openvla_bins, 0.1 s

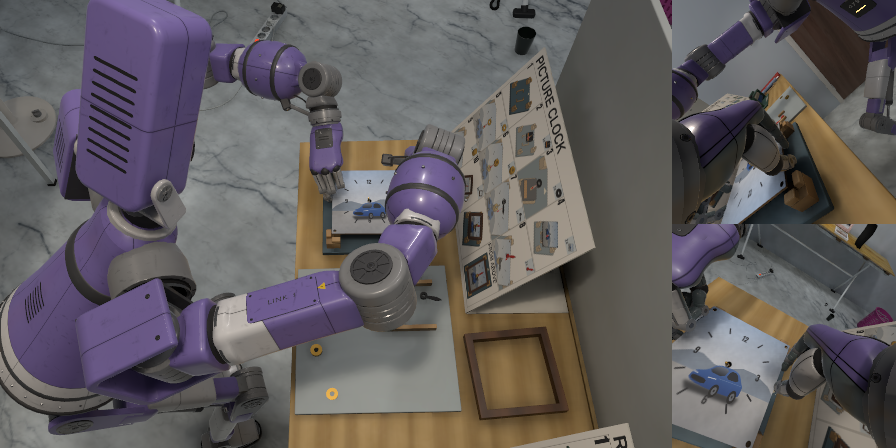R 147 -67 1172, -8 69 72, 7 -72 69, 8, tips 13 31 125, 15 65 126, 6 44 73, -10 41 65. L -12 -66 1187, 21 73 65, 7 -67 74, 5, tips 17 -33 124, 16 -62 125, 7 -44 73, -10 -40 65. Base. Camera 1043, -4 -50 -86

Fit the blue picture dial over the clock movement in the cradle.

128 128 128 128 128 128 18 128 128 128 128 128 128 128 128 128 128 128 128 128 128 128 128 128 128 18 128 128 128 128 128 128 128 128 128 128 128 128 128 128 128
